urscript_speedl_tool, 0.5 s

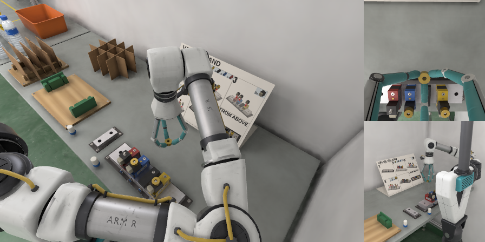R -32 556 401, 1 100 0, 33 0 -94, 20, tips 0 -16 199, 14 8 199, -14 8 199. Base. Camera 696, 2 75 66, 100 -2 0

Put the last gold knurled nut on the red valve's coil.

speedl(in_tool([-0.121, -0.102, -0.006, 0.00, 0.00, 0.00]), a=5)
rq_move(248)
set_thumb([0.000, 0.000, 0.000])
set_index([0.000, 0.000, 0.000])
set_middle([0.000, 0.000, 0.000])
set_base([0.000, 0.000, 0.000])
